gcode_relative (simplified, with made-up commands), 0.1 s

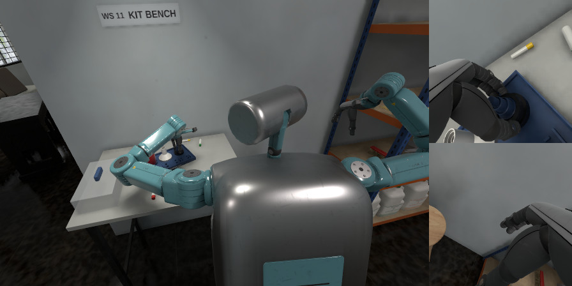R 415 -386 223, 0 0 -100, 100 0 0, 96, tips 15 -12 123, 21 106 124, 4 106 125. L 611 355 38, 0 -1 -100, -91 -42 1, 42, tips 15 -17 124, 24 -75 125, 7 -74 125. Base. Camera -272 187 616, 85 -3 -53, -6 -100 -4

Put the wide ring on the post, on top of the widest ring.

T2 G91 G1 X0.0 Y0.0 Z0.0 A0.0 B0.0 C0.0 S27.6
T2 M100 (thumb) -0.4 1.8 0.4
